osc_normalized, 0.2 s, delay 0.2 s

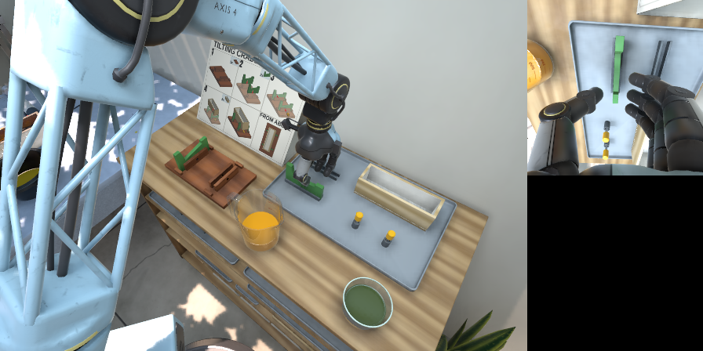R 479 -507 105, 0 0 -100, 60 -80 0, 39, tips 0 -32 176, 30 30 178, 0 30 178, -30 30 178. Base. Camera -10 -265 756, 62 -13 -78, -25 -97 -4

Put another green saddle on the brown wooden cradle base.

[0.001, 0.000, -0.003, 0.000, 0.000, 0.000, 0.49, 0.000, 0.000, 0.000, 0.000, 0.000, 0.000, 0.000, 0.000, 0.000, 0.000, 0.000, 0.000, 0.000, 0.000, 0.000]
